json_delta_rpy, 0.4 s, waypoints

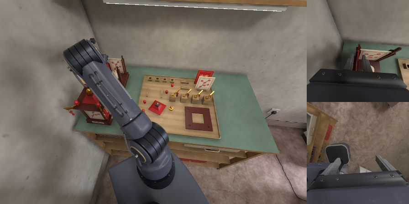R 341 -462 348, 0 0 -100, 0 -100 0, 110. L 61 865 161, 41 56 -72, 82 -58 1, 24. Base. Head 62 55. Camera 5 66 723, 27 51 -82, 88 -47 0

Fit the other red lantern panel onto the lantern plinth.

{"right": {"position": {"x": -0.3, "y": -0.8, "z": -0.2}, "rotation": {"roll": 0.1, "pitch": 0.1, "yaw": 0.0}}, "left": {"position": {"x": -0.9, "y": -36.3, "z": 70.6}, "rotation": {"roll": -0.8, "pitch": 1.0, "yaw": -5.7}}}
